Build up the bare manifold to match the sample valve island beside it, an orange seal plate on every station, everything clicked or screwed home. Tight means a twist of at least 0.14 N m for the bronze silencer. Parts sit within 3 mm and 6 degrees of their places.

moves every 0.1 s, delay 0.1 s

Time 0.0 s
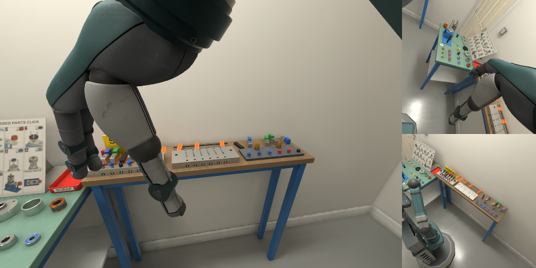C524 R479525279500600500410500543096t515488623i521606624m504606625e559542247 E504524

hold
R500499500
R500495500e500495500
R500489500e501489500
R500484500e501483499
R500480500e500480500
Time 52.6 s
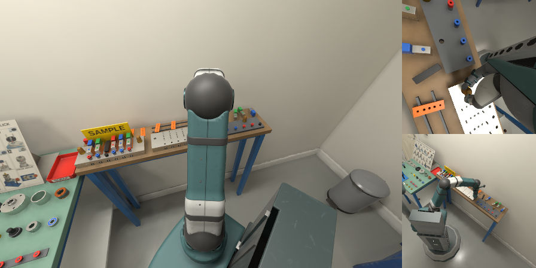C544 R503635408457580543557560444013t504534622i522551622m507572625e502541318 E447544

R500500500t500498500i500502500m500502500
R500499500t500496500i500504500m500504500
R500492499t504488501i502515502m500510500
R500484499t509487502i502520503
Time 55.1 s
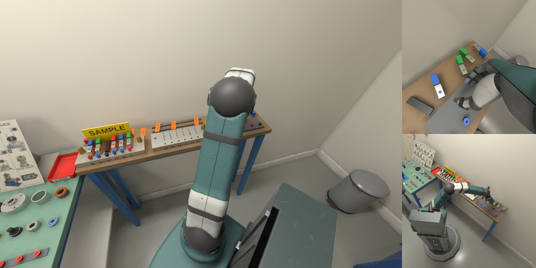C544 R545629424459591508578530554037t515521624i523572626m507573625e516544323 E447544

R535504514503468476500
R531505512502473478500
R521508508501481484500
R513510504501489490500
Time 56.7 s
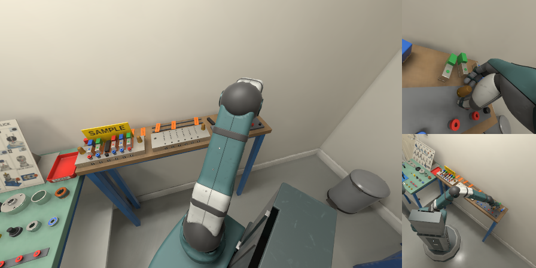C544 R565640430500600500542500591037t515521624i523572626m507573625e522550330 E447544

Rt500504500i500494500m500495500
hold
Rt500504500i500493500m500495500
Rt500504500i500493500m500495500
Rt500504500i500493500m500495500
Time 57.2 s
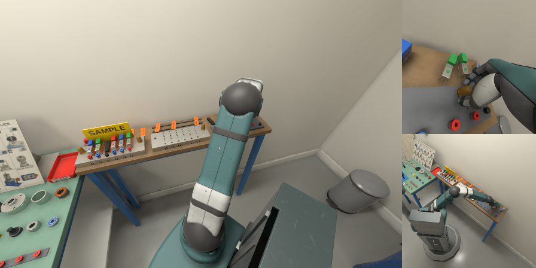C544 R565640430500600500542500591028t515524624i523567626m507568625e522550330 E447544

Rt500504500i500493499m500495500
Rt500505500i500493499m500494500
Rt500505500i500498500m500495500
Rt500500499m500494500
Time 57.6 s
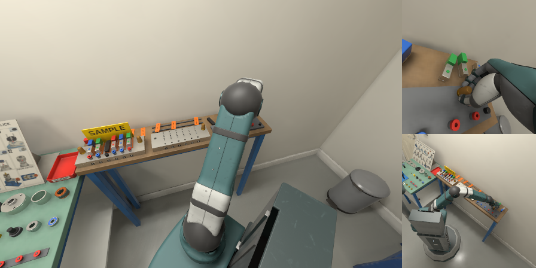C544 R565640430500600500542500591017t515528625i524559626m507562626e522550330 E447544

Rt500502499i500497499m500499499
Rt500506498i499495498m500497498
Rt501510498i499494498
hold
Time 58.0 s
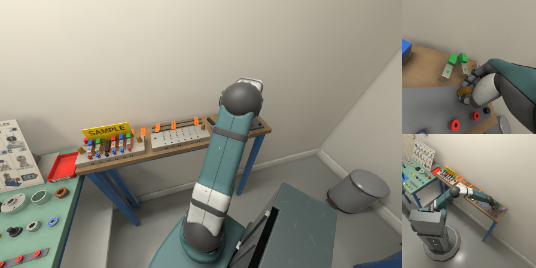C544 R565640430500600500542500591015t515529624i524558626m507559625e522550330 E447544

Rm499497499
hold
hold
R500485500i499494498m500496498
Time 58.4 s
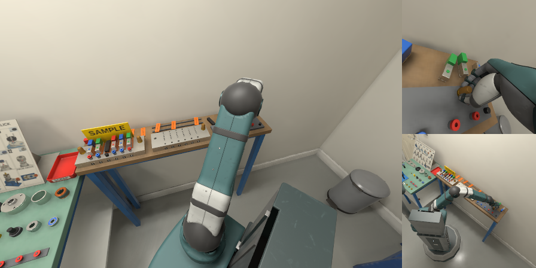C544 R565640430500600500542500591014t515530624i524559626m506559625e522550330 E447544

R498470499
R489458496500499500500t501509498
R477456493500497500500
R460468487500494500500t501510498
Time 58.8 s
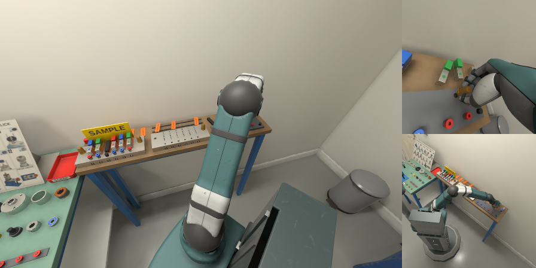C544 R563630429500600500541500591014t515530624i524558626m506559625e520547326 E447544

R446484482500492500500i498493498
R436495480500490500500t501511497m500496498
R432499479499489500500
R431500479499488500500
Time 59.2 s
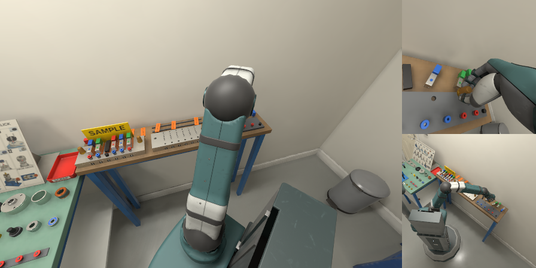C544 R543621423500600501531499595014t515530624i524558626m506559625e511540315 E447544

R431500479499487500500
R429500479500487501500
R429500479500486501500
R429500479499485501500
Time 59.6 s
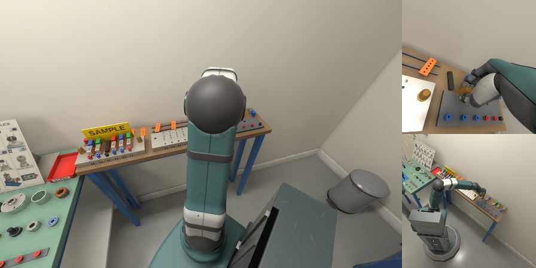C544 R515621414501600500513500599013t515530624i524558626m506559625e503535303 E447544

R428500478499485501500
R427501478499484501500
R428501478500484501500
R428501478500483501500
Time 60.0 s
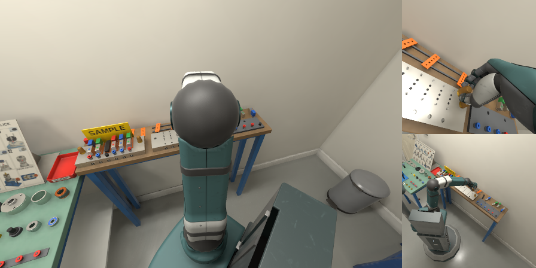C544 R488621405501600500492500600013t515530624i524558626m506559625e499534296 E447544

R427500478500483501500
R427500477499483501500
R430502478499484501500
R439509481499486501500
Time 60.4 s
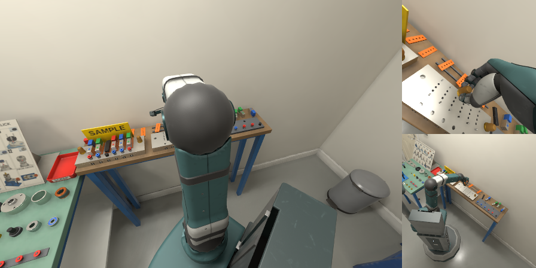C544 R460621396501600500468500595013t515530624i524558626m506559625e497533293 E447544

R452518485500489501500
R470523490500494501500
R485524494500497501500
R494517497
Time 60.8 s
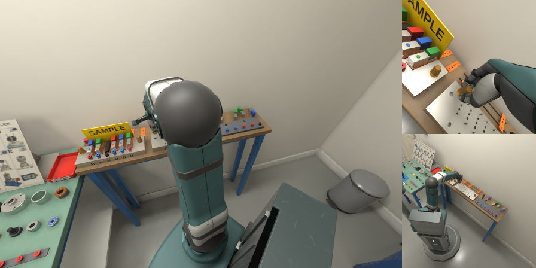C544 R441627391501600500454500589013t515530624i524558626m506559625e493534297 E447544

R497508499
hold
R500501500
hold
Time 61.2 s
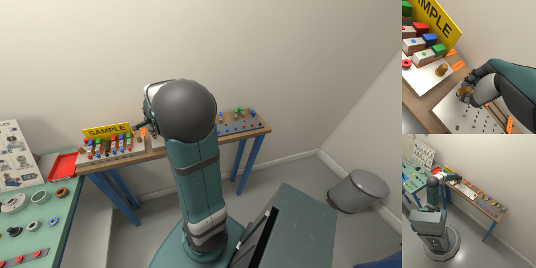C544 R440632390500600500453500588013t515530624i524558626m506559625e492535299 E447544

hold
R500502501497504501500
R500504503494508503500
R500504503495506502500
